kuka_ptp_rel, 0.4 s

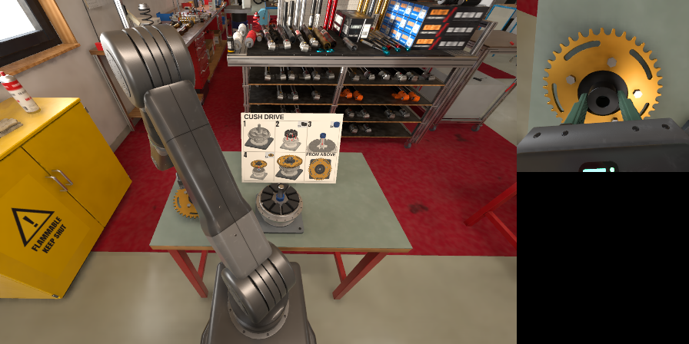R joints -41 42 99 0 39 17, 433 239 50, 0 0 -100, 41 -91 0, 50. Torso joints 449. Base. Head 0 45. Camera -87 2 693, 71 0 -71, 0 -100 0

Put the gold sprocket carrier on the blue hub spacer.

PTP_REL {A1 0.05, A2 -3.42, A3 -0.57, A4 0.00, A5 4.00, A6 -0.06}
GRIP(38.2)
